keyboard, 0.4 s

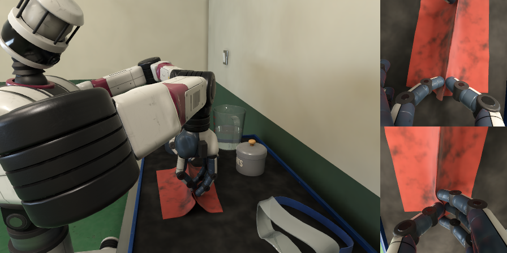R 12 325 486, 0 100 0, 97 0 25, 0, tips 0 -8 146, 23 0 146, 0 9 148, -23 -2 145. L -12 330 640, 5 92 -39, -99 -2 -16, 1, tips 0 12 144, 23 -84 142, 0 -7 145, -23 -84 142. Camera 1341, 0 34 94, 100 1 0

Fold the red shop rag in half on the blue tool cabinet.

R> r6 L> a1 r7 x1 thumb 0 -1 0 index 0 -3 -1 middle 0 1 -1 ring 0 -2 -2
